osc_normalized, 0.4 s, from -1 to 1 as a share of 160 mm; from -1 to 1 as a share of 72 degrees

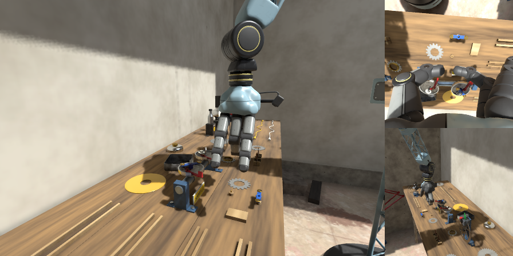R 657 -97 129, -1 0 -100, 61 80 0, 18, tips 0 -21 158, 30 125 157, 0 20 160, -30 124 157. Camera 897 352 303, -23 -95 -21, -97 24 -3

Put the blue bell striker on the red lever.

[-0.088, 0.197, -0.041, 0.007, -0.002, 0.637, 0.77, 0.000, 0.000, 0.000, 0.000, 0.000, 0.000, 0.000, 0.000, 0.000, 0.000, 0.000, 0.000]
